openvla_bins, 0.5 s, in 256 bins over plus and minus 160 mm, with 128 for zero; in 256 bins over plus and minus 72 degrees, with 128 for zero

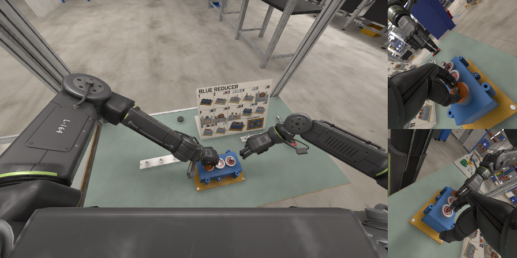R 240 106 540, 0 56 83, -98 17 -11, 55, tips 12 6 104, 20 73 105, 5 74 105, -8 34 56, -18 33 50. L 67 154 570, 0 56 83, -98 17 -11, 19, tips 12 -24 105, 20 -55 105, 5 -57 105, -8 -34 56, -18 -33 50. Base. Head 0 56. Camera 1550, 0 -56 -83

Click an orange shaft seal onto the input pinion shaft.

128 128 128 128 128 128 176 128 128 128 128 128 128 128 128 128 128 128 128 128 128 128 129 122 120 128 128 128 185 128 140 127 128 115 127 128 116 128 128 128 128 128 128 128 128 128 128 128 128
